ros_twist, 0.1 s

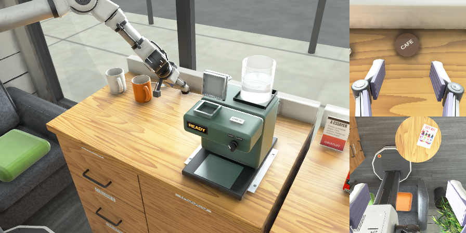R 565 -247 648, 0 0 -100, 0 -100 0, 96. L 446 821 58, 2 60 -80, 100 -4 0, 60. Camera 1096 -90 710, -49 65 -59, 82 56 -6

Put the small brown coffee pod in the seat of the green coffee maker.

right_twist: {linear: {x: 0.000, y: 0.000, z: 0.000}, angular: {x: 0.00, y: 0.00, z: 0.00}}
right_gripper: {position: 0.096}
left_twist: {linear: {x: -0.001, y: 0.118, z: -0.057}, angular: {x: 0.00, y: 0.00, z: 0.00}}
left_gripper: {position: 0.060}
